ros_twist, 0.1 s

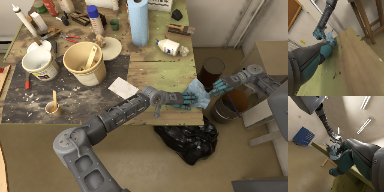R 509 -166 799, -15 74 -66, -13 64 75, 39, tips 15 10 124, 15 83 126, 6 44 74, -10 40 66. L 484 33 765, 12 -14 -98, -5 99 -14, 34, tips 56 -104 74, 27 -148 91, 4 -158 95, -18 -147 95. Base. Camera 145 215 1587, 46 -3 -89, -13 -99 -4

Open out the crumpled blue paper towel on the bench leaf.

right_twist: {linear: {x: -0.006, y: 0.067, z: -0.006}, angular: {x: 0.07, y: 0.03, z: 0.01}}
right_gripper: {position: 0.040}
right_thumb: {thumb_x: 0.000, thumb_y: 0.000, thumb_z: 0.000}
right_index: {index_x: 0.000, index_y: 0.000, index_z: 0.000}
right_middle: {middle_x: 0.000, middle_y: 0.000, middle_z: 0.000}
right_ring: {ring_x: 0.000, ring_y: 0.000, ring_z: 0.000}
left_twist: {linear: {x: 0.000, y: 0.000, z: 0.000}, angular: {x: 0.00, y: 0.00, z: 0.00}}
left_gripper: {position: 0.019}
left_thumb: {thumb_x: 0.000, thumb_y: 0.000, thumb_z: 0.000}
left_index: {index_x: 0.000, index_y: 0.000, index_z: 0.000}
left_middle: {middle_x: 0.000, middle_y: 0.000, middle_z: 0.000}
left_ring: {ring_x: 0.000, ring_y: 0.000, ring_z: 0.000}
cmd_vel: {linear: {x: 0.000, y: 0.000}, angular: {z: 0.00}}
